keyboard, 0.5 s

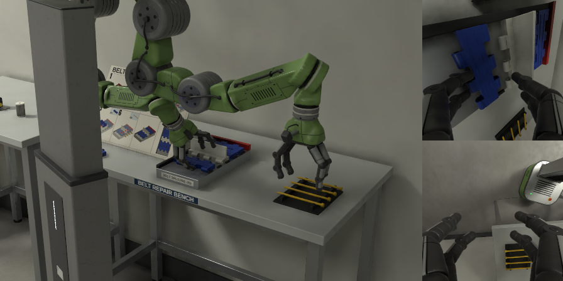R 223 566 1270, 0 100 0, -79 0 61, 87, tips 18 -59 147, 18 44 146, -18 38 146, -18 -37 147. L -35 721 1777, 44 83 34, 66 -56 51, 61, tips 18 38 147, 18 -39 147, -18 -46 147, -18 59 147. Base. Camera 795, 0 35 94, 100 -1 0

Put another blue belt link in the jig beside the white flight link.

R> x1 L> d14 w24 x1
